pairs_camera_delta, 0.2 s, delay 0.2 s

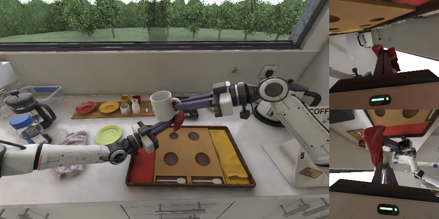R 57 -16 466, -86 14 49, -33 58 -74, 14. L 33 48 574, 80 -42 43, -60 -51 61, 2. Base. Head -3 39. Camera 529, 0 -78 -63

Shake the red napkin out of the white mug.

R: position x=+1 y=-5 z=-6 rotation rx=+0.8 ry=-0.7 rz=+0.8 grip=-14 | L: position x=-2 y=+6 z=+4 rotation rx=-0.8 ry=-0.6 rz=+0.5 grip=-2 | base forward=+0 left=+0 turn_left=+0.0
